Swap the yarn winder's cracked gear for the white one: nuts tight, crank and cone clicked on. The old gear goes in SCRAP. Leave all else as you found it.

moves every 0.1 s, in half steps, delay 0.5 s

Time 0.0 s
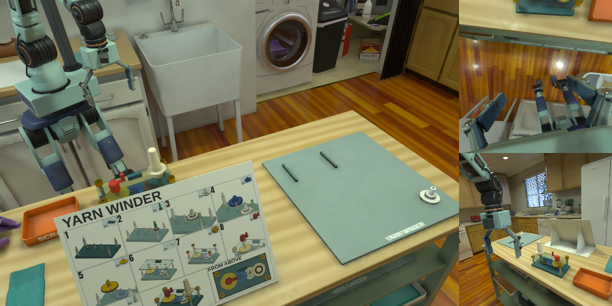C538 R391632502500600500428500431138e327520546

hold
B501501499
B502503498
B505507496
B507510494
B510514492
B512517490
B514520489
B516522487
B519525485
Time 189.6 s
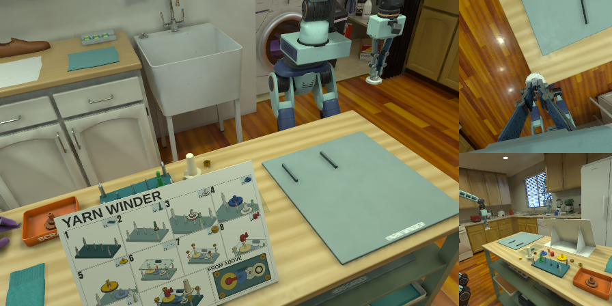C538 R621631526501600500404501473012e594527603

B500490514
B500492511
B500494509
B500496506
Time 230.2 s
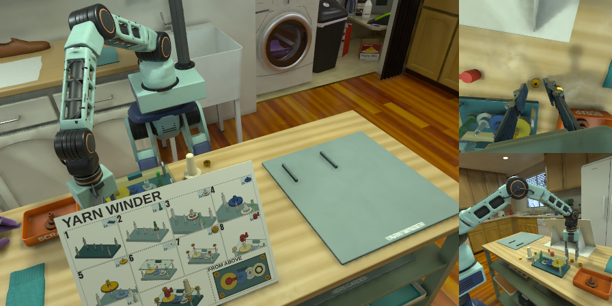C538 R407677397501600500429501429043e404565474

hold
hold
hold
hold
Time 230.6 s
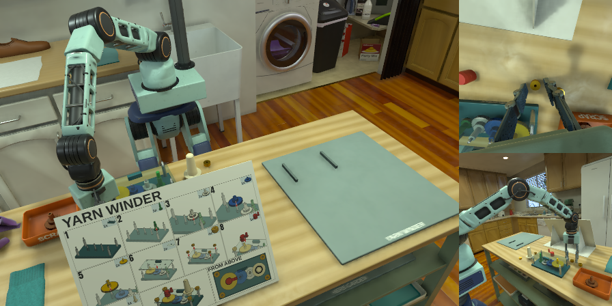C538 R407680397501600500429501429043e404566474

hold
R501496498
R501486498500500500490
R500474500
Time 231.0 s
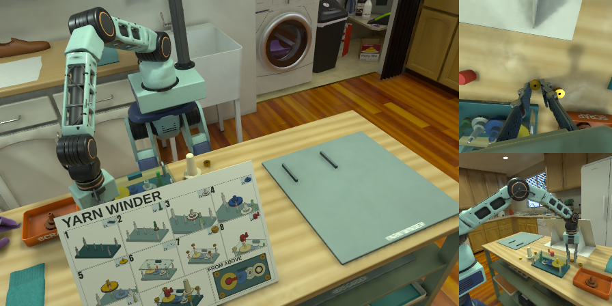C538 R407680397501600500429501429024e404566474

R500470500
R500476500
R500486500
hold
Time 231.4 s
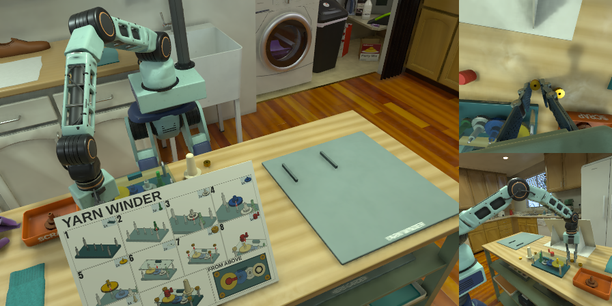C538 R407680397501600500429501429024e404566474

hold
hold
R499478502500474500500
R496454507500444500500
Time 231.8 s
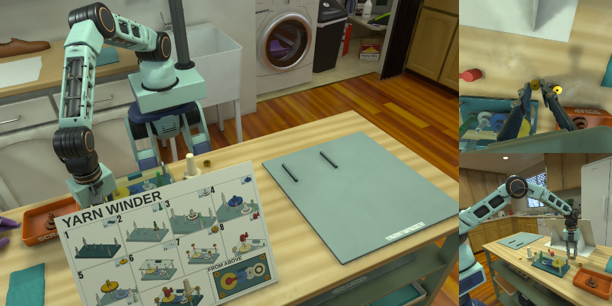C538 R407674397501600500429501429023e404563475

R490436518500420500500
R484432531500406500500
R478438544500398500500
R472450556502396501500e452456554
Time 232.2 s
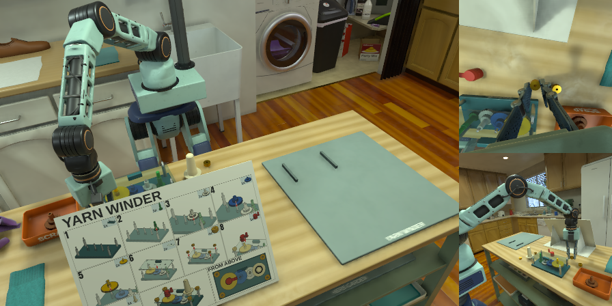C538 R407673397501600500431501428023e404563475

R468468565502400501500
R464480571502398499500
R465492575502396499500
R465500573502398499500
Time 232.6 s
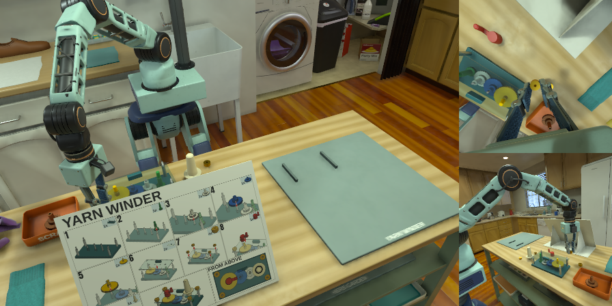C538 R404660402500600500488500401023e399555481

R464506571502400501500
R465512567500404500500
R478522546501430498500
R491528524502456499500
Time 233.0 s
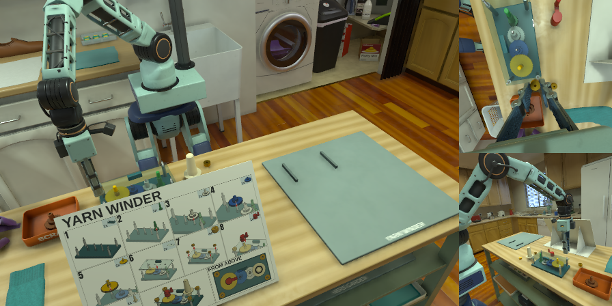C538 R397653417500600500561500421023e389546494

R498522506502480501500
R500512500
hold
R500500500500500500500
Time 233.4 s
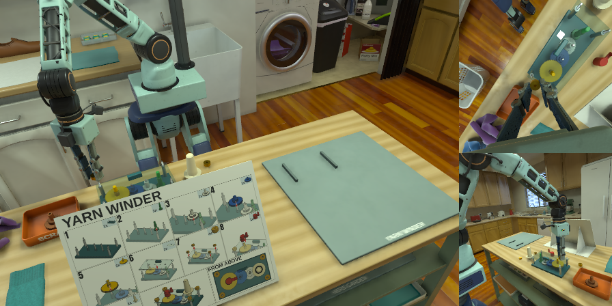C538 R390655432499600499598501481023e380541506

hold
hold
R501504502
R503510503
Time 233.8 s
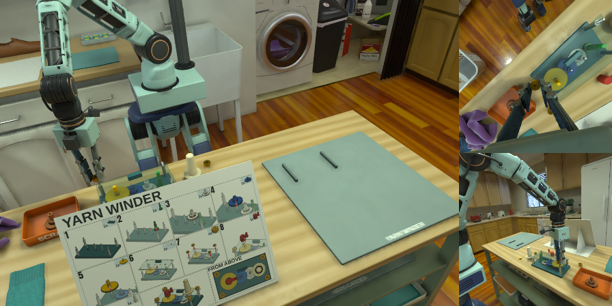C538 R389659433499600500600501494023e377543507

R502516501
R501516498
R501510498
R500504500
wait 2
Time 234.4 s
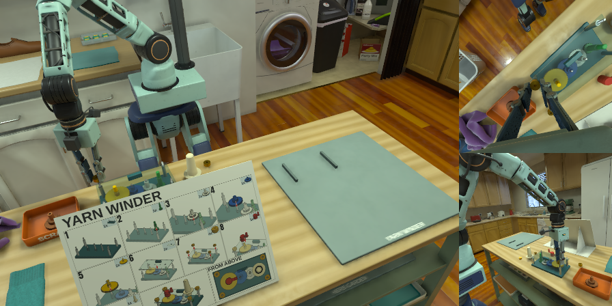C538 R389660434499600500600501494023e377543507

R500506500
R500512500500508500500
R498510499500546500500
R498508499500588500500
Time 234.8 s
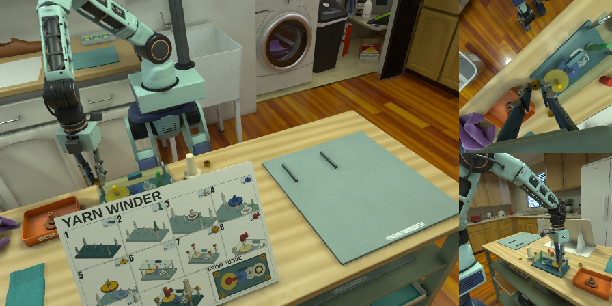C538 R389663434499600500600501494023e377544506

R499506502500606500500
R499506502500610500500
R499506502500614500500e530488492
R499506502500612500500
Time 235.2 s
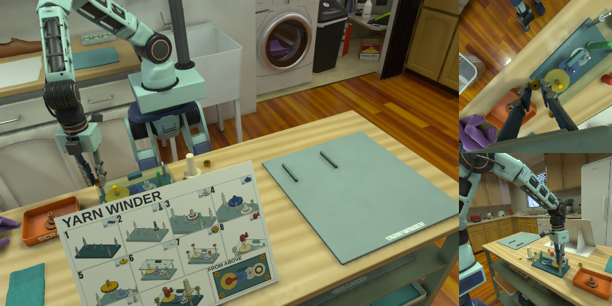C538 R389663434499600500599501487023e377544505

R499506502500610500500
R501506502500610500500
R501506502500612500500
R502506501500612500500
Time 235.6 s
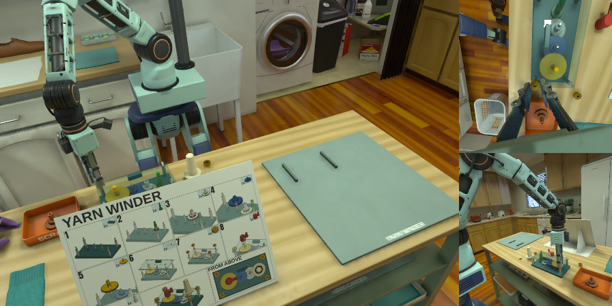C538 R389663434500600500561500420023e384541504

R502506501500610500500
R504506501500612500500
R504506501500610500500
R504506501500610500500
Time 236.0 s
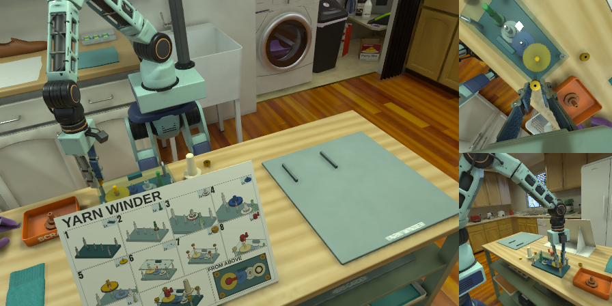C538 R389664434500600500481500402023e391538503

R504506499500610500500
R504506499500612500500
R502506499500614500500
R502506499500614500500
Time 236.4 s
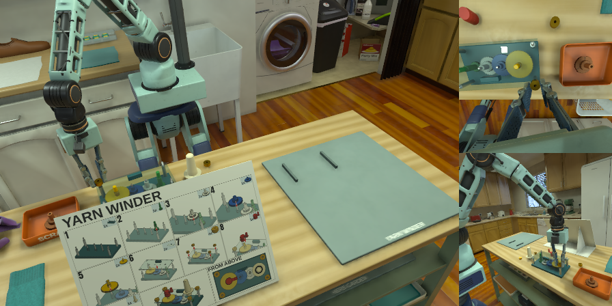C538 R389664435500600500415500448023e398536501

R502506499500614500500e524504489
R502506499500612500500
R501506498501610498500
R501506498500612500500
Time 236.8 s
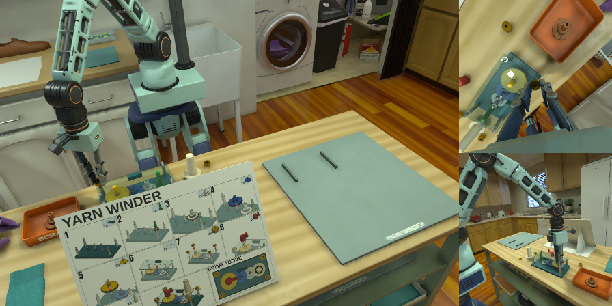C538 R390664435500600499404500527023e406536499

R501506498500614500500
R501506498500612500500
R499506498500612500500
R498506499500612500500
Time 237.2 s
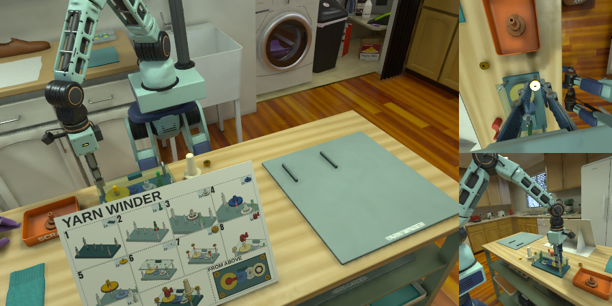C538 R390664434500600500456500590023e412536497

R498506499500612500500
R498506499502610501500
R498506499502610501500
R498506499502610501500
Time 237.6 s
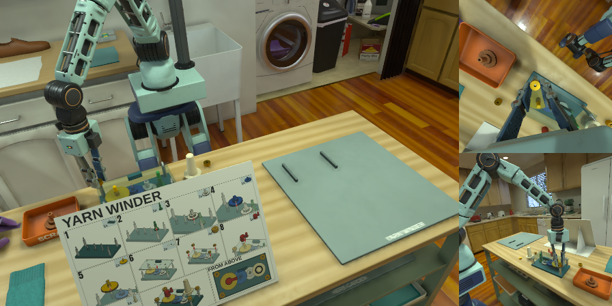C538 R390664434500600500538500592023e419537495

R498506501502612501500
R498506501500604500500
R498506501500566500500
R500506500502522501500
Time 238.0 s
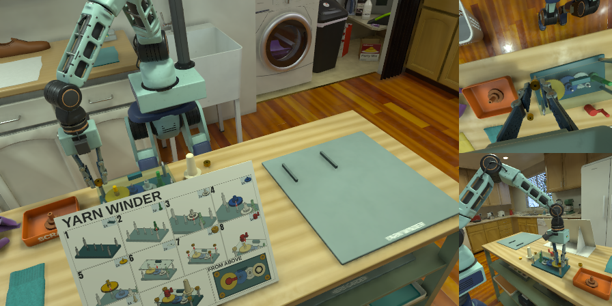C538 R390664434500600500594500534023e426540492

hold
hold
R500506500500502500514
R500506500500502500512
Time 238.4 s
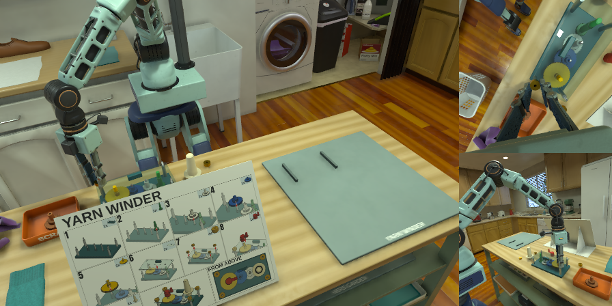C538 R389664434500600500591500459023e434543490

hold
hold
R500500500500492500500
R500500500500452500500
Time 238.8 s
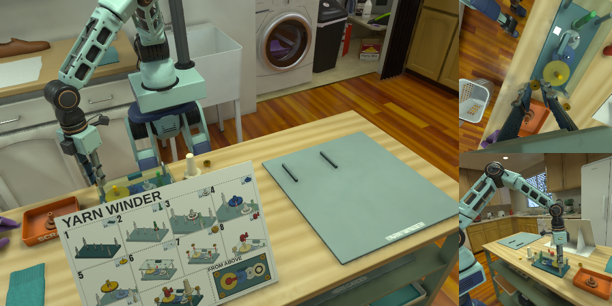C538 R389664434500600500589500455024e435544489

R500498500500412500500e467482513
R499498502500392500500
R500500500500390500500
R502502501500390500500
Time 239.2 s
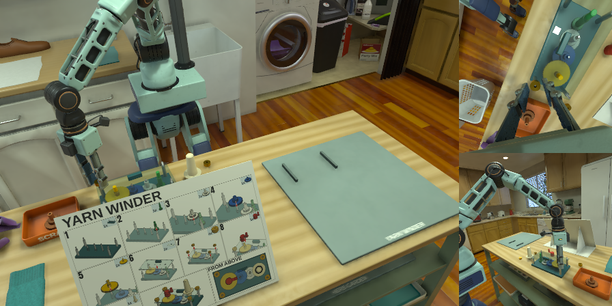C538 R389665434500600500589500455036e435544489

R500500500498392499500
R499500502500392500500
R500498500500390500500
R501500498500390500500
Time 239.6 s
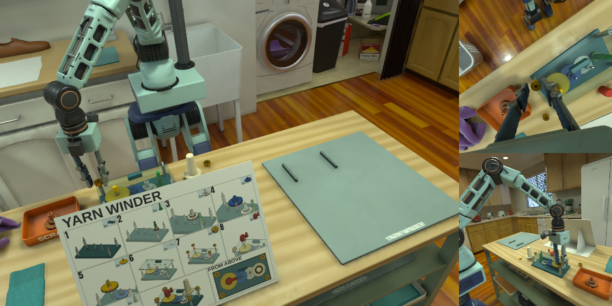C538 R389664434500600500598500519036e429541491

R500500500501390498500
R502500501501390498500
R500500500500392500500
R500500500500390500500
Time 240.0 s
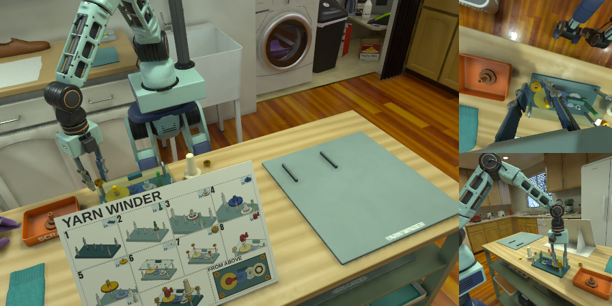C538 R389664434499600500552500586036e422539493

R500500500500392500500
R500500500500392500500
R499500502501390498500
R499500502501388498500e459500511
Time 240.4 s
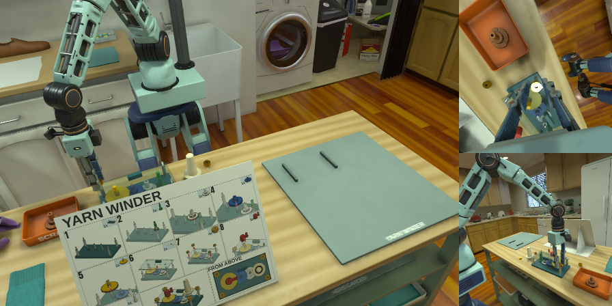C538 R389664434500600500470500596036e415537495

R500500500500392500500
R500500500500392500500
R500502500500392500500
R500500500500392500500
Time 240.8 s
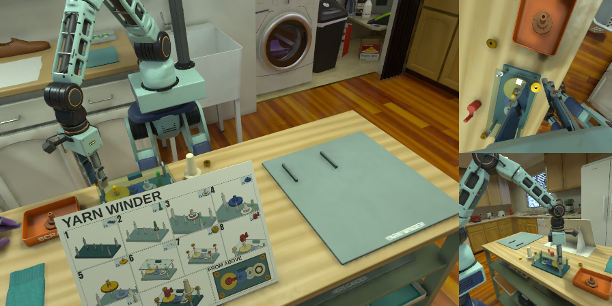C538 R389664434500600500410500543036e409537497

R501500502500390500500
R499500502500390500500
R500500500501390498500
R501500498501388498500
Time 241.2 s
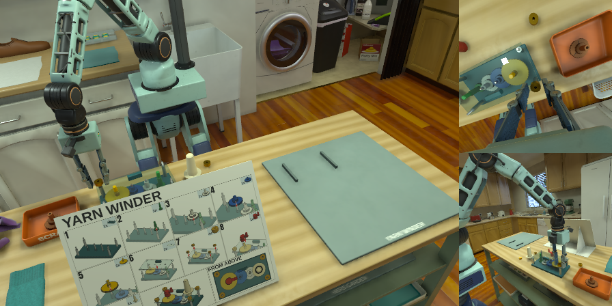C538 R389664434500600500408500462036e401537499

R500500500500390500500
R500500500500390500500e462512509
R500500500500390500500
R500502500500390500500
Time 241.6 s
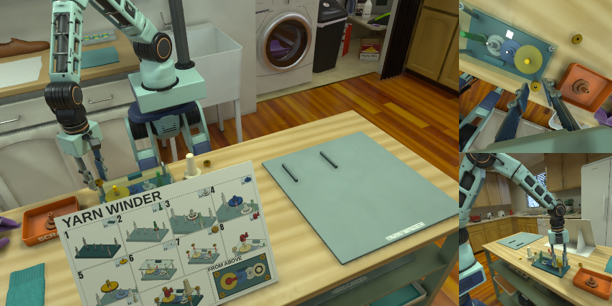C538 R389664434500600500467500406036e395537501

R502500501500390500500
R502500501501392498500
R500502500501396498500
R500502500500436500500
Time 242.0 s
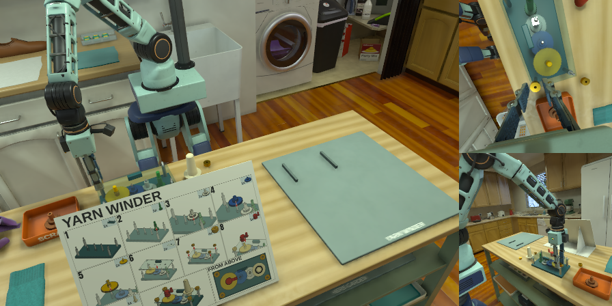C538 R390664434500600501548501412036e387540503

R500500500
hold
hold
R500500500500500500481
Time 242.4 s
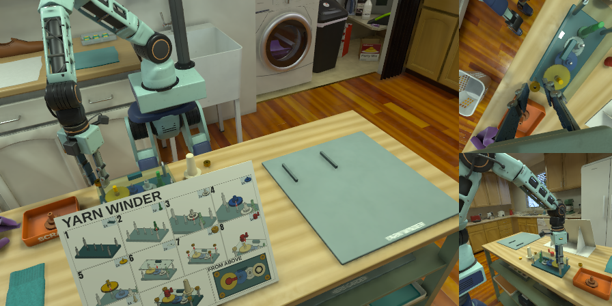C538 R390664434500600501597501476036e379543505

hold
hold
hold
hold
hold
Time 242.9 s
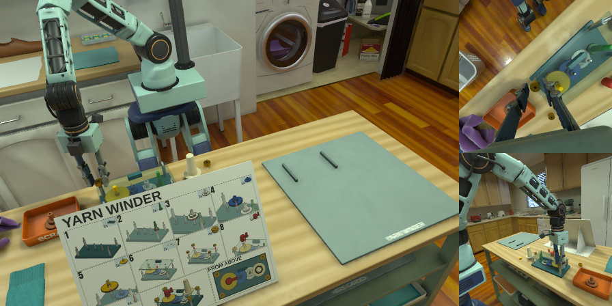C538 R390664434499600501600501494036e376544505

R502500501500508500500
R502500501500546500490
R502500501500588500500
R502500501500608500500
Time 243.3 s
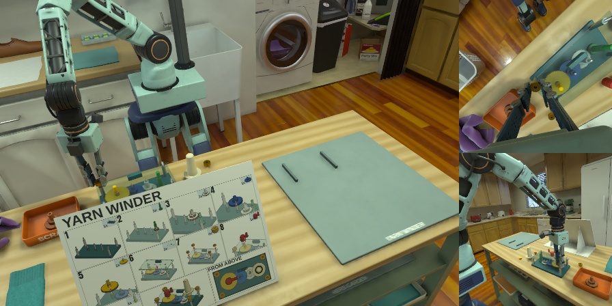C538 R389664434499600500600501495024e376544505

R502500501500612500500
R502500501500612500500
R502500501500612500500e531488495
R502500501500612500500
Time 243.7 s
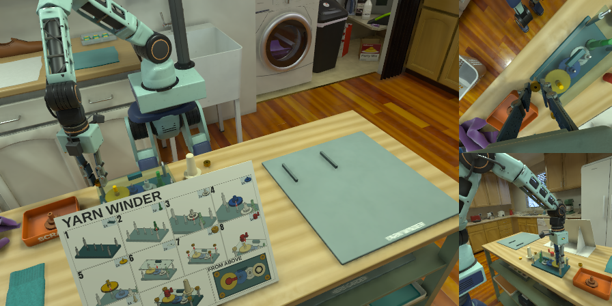C538 R389664434499600501598501480024e378544505

R502498501500610500500
R502498501500612500500
R502498501500608500500
R502498501500612500500
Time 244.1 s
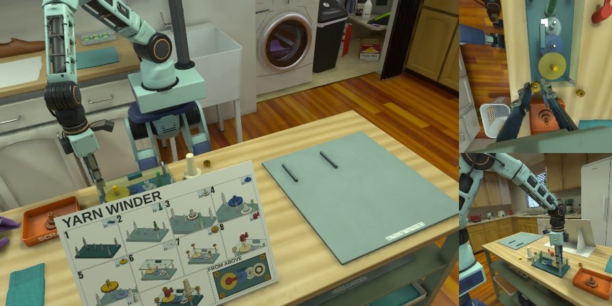C538 R389665434500600501553501415023e386540503

R502498501502610501500
R502498501502612501500
R502498501500608500500
R502498501500610500500
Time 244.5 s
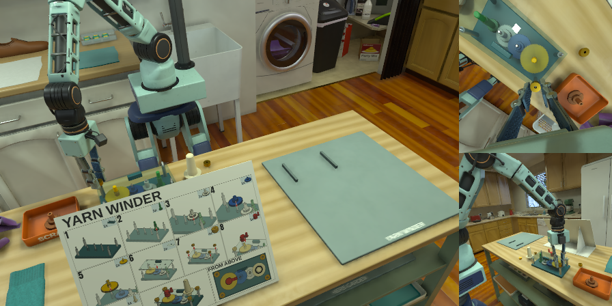C538 R389665434501600500472500404023e393538502

R502498501500612500500
R502498501500610500500
R502498501502610501500e525500493
R502498501502610501500
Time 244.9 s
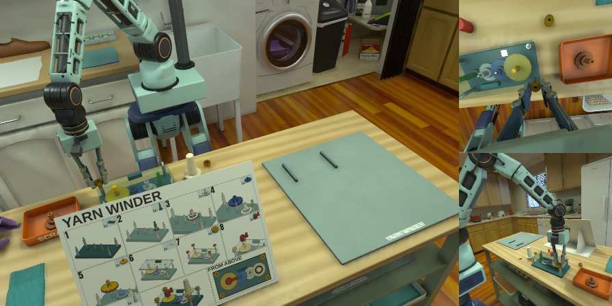C538 R389665434501600500410501457023e400537500

R502496501500612500500
R502496501500610500500
R502498501500608500500
R502496501500610500500
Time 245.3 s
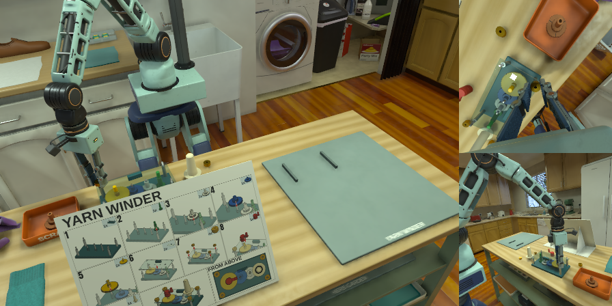C538 R389665434500600499408501539023e407536498

R502496501500612500500
R502496501500608500500
R502496501500608500500
R502496501502610501500
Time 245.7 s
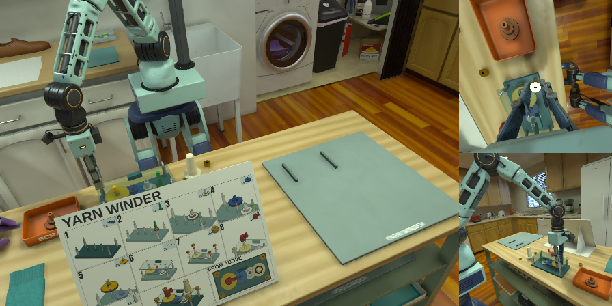C538 R389665434500600500467500595023e413537496

R502498501502612501500
R502498501500610500500
R500498500500608500500
R502498501500610500500
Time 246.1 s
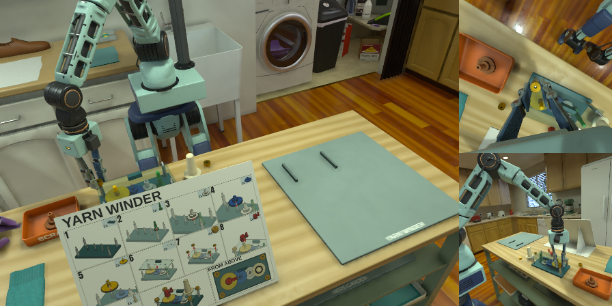C538 R389665434500600499548500588023e420538494

R502496501500602500500
R502496501500562500500e516508496
R502496501500522500500
hold
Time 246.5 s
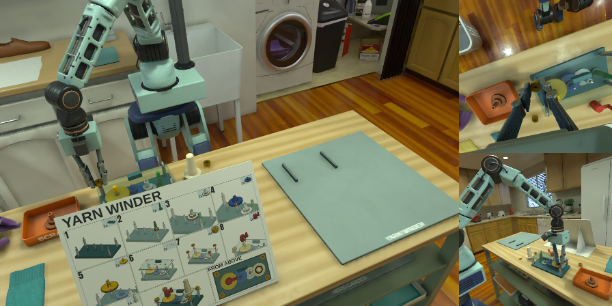C538 R389665434500600500597500523023e428540492

hold
R502496501500498500514
R502496501500498500512
R500496500
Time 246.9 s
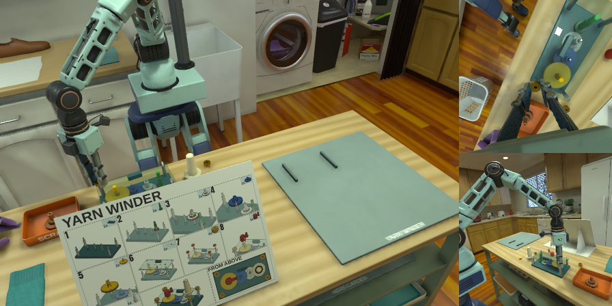C538 R389665434500600500590500456023e435543490

hold
R498502499502492501500
R499502502502454501500
R499502502500412500500
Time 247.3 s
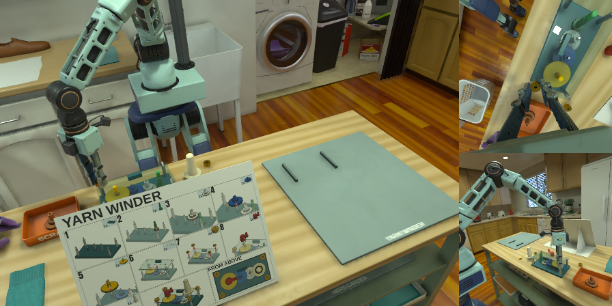C538 R390665434500600500589500454026e435543490

R498500499498392499500
R500498500500390500500
R500500500500392500500
R500500500501390498500
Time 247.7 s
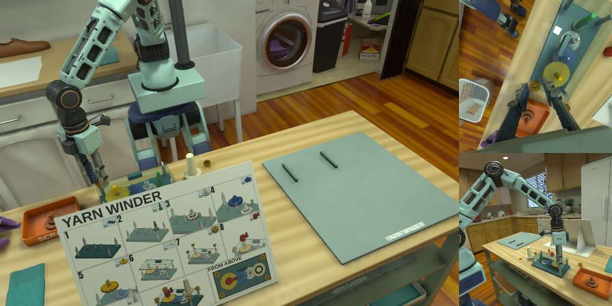C538 R390664434500600500590501457036e434543490

R500500500501390498500
R501498498500392500500
R500500500500390500500
R498500499500390500500
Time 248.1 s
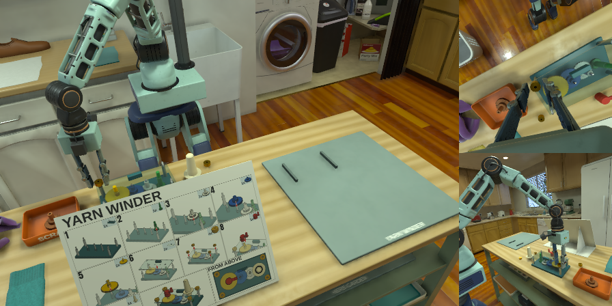C538 R389664434499600500596501529036e428540492

R498500499500390500500
R500500500500392500500
R502500501501390498500e459496511
R499500502501390498500
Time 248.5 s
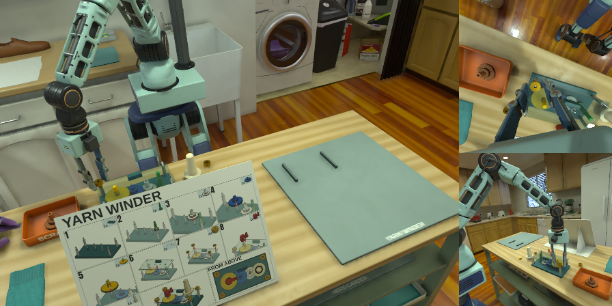C538 R389664434500600500543500590036e421538494

R498500501500390500500
R502500501500392500500
R502500501500390500500
R500500500501388498500
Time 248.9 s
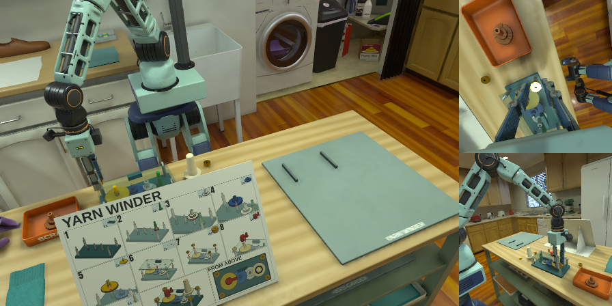C538 R389664434499600500461500592036e414537496

R500500500501390498500
R500500500500392500500
R500500500500392500500
R500500500500392500500
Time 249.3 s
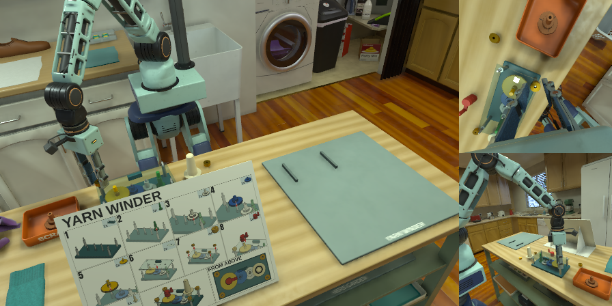C538 R390664434500600500406500534036e406536498

R498500499500390500500
R500500500500392500500
R500500500500390500500
R500500500501388498500e457512510
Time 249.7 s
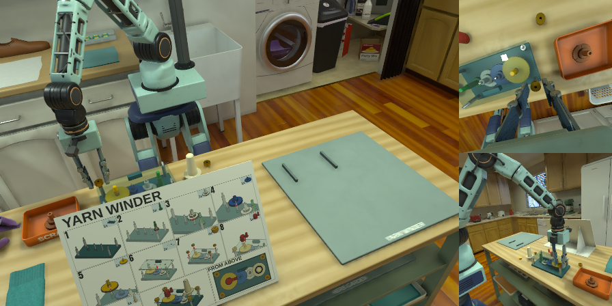C538 R390664434500600500413500452036e400537500

R500502500501388498500
R498502499500388500500
R502500501500392500500
R502498501500392500500
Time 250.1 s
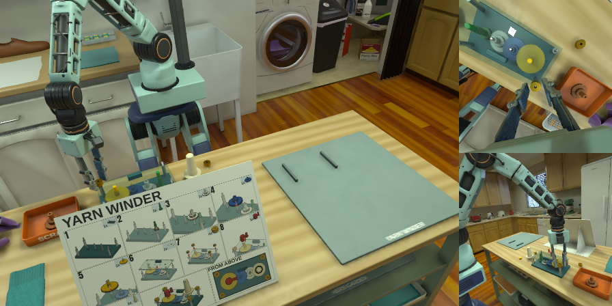C538 R389664434500600500476500403036e393538502

R500500500500392500500
R500500500501400498500
R500500500501436498500
R498500499498478499500
